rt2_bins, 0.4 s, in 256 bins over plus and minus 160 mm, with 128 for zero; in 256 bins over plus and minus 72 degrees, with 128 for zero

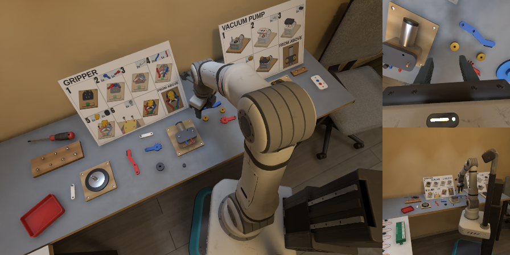R 241 -354 906, 0 0 -100, -46 -89 0, 49. Base. Camera 196 114 1651, 10 -46 -88, -99 -14 -3

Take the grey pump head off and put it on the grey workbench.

0 157 181 133 128 128 88 33 128 128 128
